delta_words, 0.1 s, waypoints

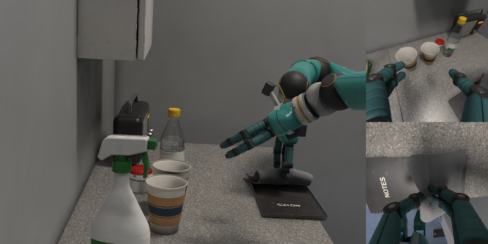R 287 438 1319, 0 100 10, -3 -10 99, 2, tips 0 -9 142, 12 10 144, -12 11 145. L 138 302 1085, -72 58 38, 47 0 88, 89, tips 0 54 146, 12 -52 147, -12 -52 147. Camera 503, 1 24 97, 100 -5 0

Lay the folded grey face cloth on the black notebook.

R left 2 near 18 tipaway 0 close 2t500523486i500481491m500478490 L away 1 tipaway 0 open 1t500500500i500500500m500500500
